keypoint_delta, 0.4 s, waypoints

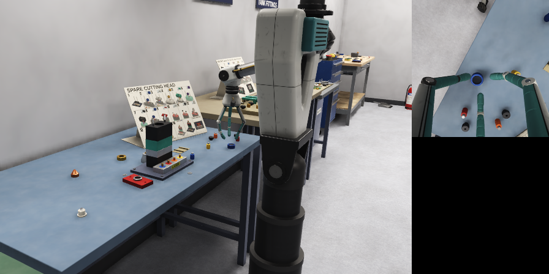R 125 486 1631, 0 100 -1, -87 0 49, 50, tips 0 -32 199, 27 16 199, -27 16 199. Base. Camera 548, 1 29 96, 100 -3 0

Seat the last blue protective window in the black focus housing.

R510515507497501504504500499t500501500i500500500m500500500 B500499500
